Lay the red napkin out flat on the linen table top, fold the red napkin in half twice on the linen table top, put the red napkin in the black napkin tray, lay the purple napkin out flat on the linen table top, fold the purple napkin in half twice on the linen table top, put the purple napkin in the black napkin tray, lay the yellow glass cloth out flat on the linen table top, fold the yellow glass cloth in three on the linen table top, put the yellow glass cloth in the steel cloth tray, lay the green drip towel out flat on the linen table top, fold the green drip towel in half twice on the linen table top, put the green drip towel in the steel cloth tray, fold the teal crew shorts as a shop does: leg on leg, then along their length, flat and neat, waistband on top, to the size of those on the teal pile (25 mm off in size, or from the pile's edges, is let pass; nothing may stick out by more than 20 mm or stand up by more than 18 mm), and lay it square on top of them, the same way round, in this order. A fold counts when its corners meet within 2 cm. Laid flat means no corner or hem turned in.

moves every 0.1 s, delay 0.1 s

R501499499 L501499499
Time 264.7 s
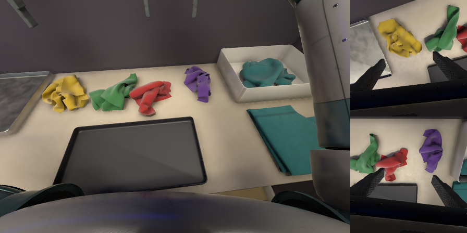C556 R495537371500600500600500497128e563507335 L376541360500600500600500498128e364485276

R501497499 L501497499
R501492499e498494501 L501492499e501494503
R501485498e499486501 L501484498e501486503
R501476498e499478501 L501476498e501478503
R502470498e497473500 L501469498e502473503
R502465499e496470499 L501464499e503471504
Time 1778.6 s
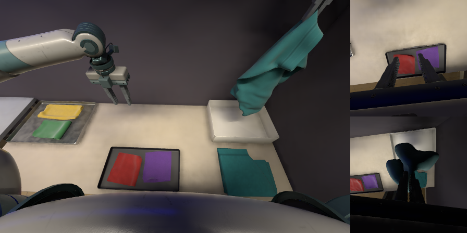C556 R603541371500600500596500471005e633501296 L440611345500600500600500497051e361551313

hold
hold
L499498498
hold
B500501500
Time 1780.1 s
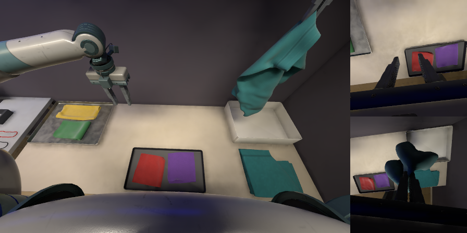C556 R603541371500600500596500471005e635501296 L440612345500600500600500497051e363551313

B500521500
hold
hold
hold
hold
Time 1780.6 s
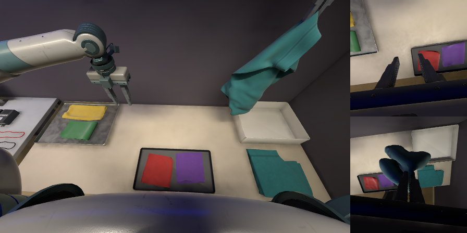C556 R604541371500600500596500471005e635501296 L440611345500600500600500497051e363551313

hold
hold
hold
hold
hold
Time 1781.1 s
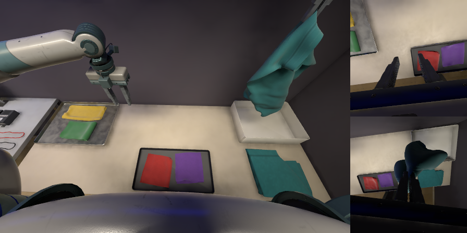C556 R603541371500600500596500471005e633501296 L440611345500600500600500497051e362551313

hold
hold
hold
hold
hold
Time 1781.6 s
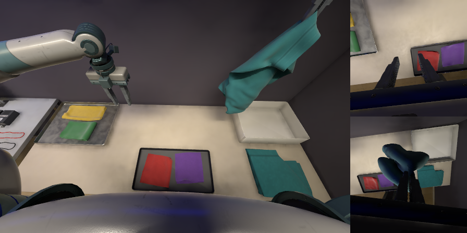C556 R603541371500600500596500471005e633501296 L439611345500600500600500497051e361551313

hold
hold
hold
hold
hold
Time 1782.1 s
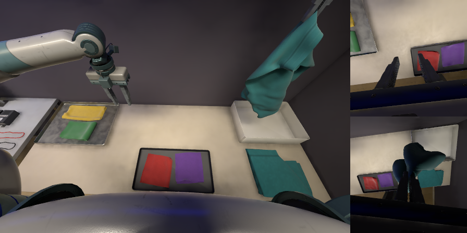C556 R603541371500600500596500471005e633501296 L439611345500600500600500497051e361551313

hold
hold
hold
hold
hold
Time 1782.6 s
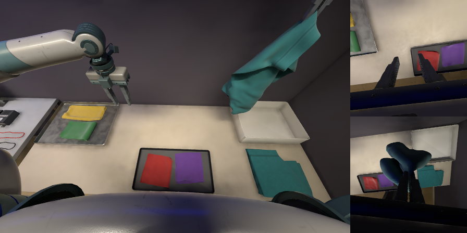C556 R603541371500600500596500471005e633501296 L440611345500600500600500497051e361551313

hold
hold
hold
hold
hold
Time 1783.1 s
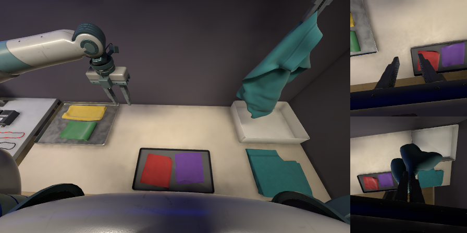C556 R603541371500600500596500471005e633501296 L439611345500600500600500497051e361551313

hold
hold
hold
hold
hold
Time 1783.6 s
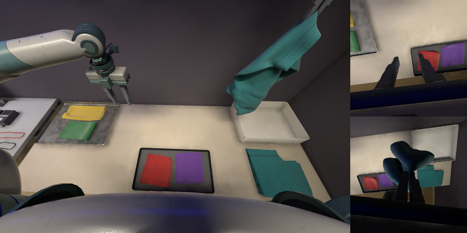C556 R603541371500600500596500471005e633501296 L439611345500600500600500497051e361551313

hold
hold
hold
hold
hold
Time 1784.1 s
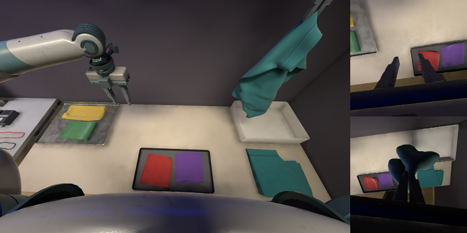C556 R603541371500600500596500471005e633501296 L439611345500600500600500497051e361551313

hold
hold
hold
R495498498 L500502501501503498500
R490498497 L501504503502506496504
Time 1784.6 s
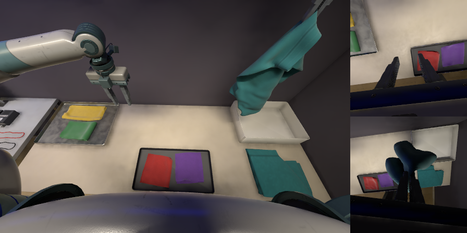C556 R603541371500600500596500471005e633501296 L439611345500600500600500497051e361551313

R482498497 L503508506503511492500
R476498497 L504510507505515489500
R472498497 L505512508505518487500
R471498497 L505512509506519487500
R471498497 L507512509506519487500
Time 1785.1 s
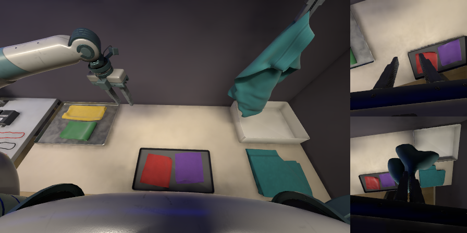C556 R596541371500600500596500471005e631500297 L441615348511599503598490481055e357555308

R472498497 L508512509506518487500
R472498497e487493509 L509512509506518487504
R472498497 L509512508506518487500
R471498497 L510512507506519486500
R471498496 L510512507506519486500
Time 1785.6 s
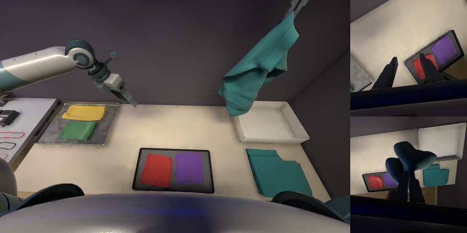C556 R584541370500600500596500471005e627498300 L444620352530595506586476454059e353561302

R471498496 L510513506506518487500
R472498497 L510512506506518487500
R472499497 L511512505506518487500
R472499497e483493509 L512512505506518486505
R472499497 L512512505508516486500
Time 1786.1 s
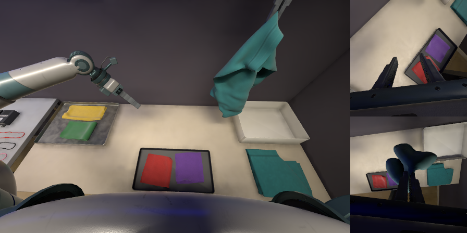C556 R573541370500600500596500471005e622496303 L449626355549587502564466432059e351567298

R472499496 L512512506510514485500
R471498496 L512512506512513485500
R471498496 L513512506513511484500e500519492
R471498496 L515511506514510484500
R472498496 L516511505514509483504
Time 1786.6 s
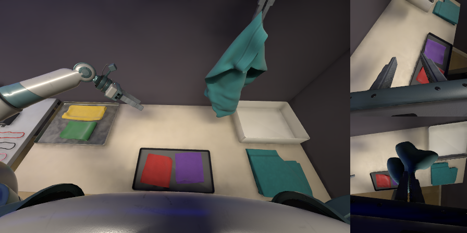C556 R561541369500600500596500471005e616493306 L454631358566575501540465415064e351574295

R472498496 L517512505514509483500
R472498496 L517512506514509483500
R471499496e479494509 L517512506514509483500
R471499496 L518511505514509483500
R471499496 L519511504514509483500
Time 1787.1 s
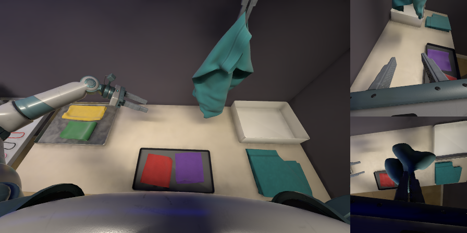C556 R549541368500600500596500471005e609491310 L460636361582557503521475405068e353585292

R471499496 L519511503514509484504
R471499496 L520511502514509484500
R472499496 L520511502513509484500
R476499497 L517509501512508486500e525533504
R482499497 L514507501509506489500
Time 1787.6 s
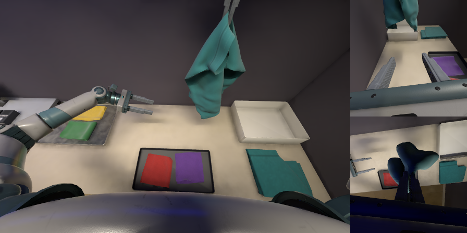C556 R536541367500600500596500471005e601488313 L468641363594535500503492400072e361601291

R489499497 L509504500506504493500
R496498497 L505501499503502496503
hold
L502499498500500500496
hold
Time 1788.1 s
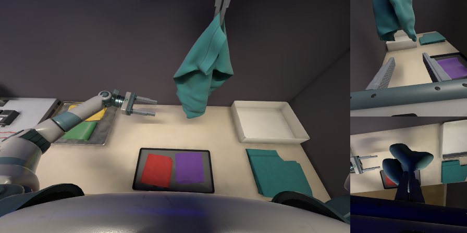C556 R531541366500600500596500471005e598488314 L471643363597525497497500400075e366608292

hold
hold
hold
hold
hold
